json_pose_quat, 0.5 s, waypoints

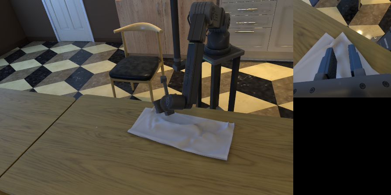R 136 -409 821, -80 2 -60, 3 100 0, 26. Camera 837 -701 1415, -77 25 -58, 40 90 -14
{"arm": {"position": [0.136, -0.409, 0.821], "rotation": [0.446, -0.012, -0.895, -0.007], "gripper": 0.026}}

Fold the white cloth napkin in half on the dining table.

{"arm": {"position": [0.080, -0.404, 0.785], "rotation": [0.443, -0.136, -0.884, -0.067]}}
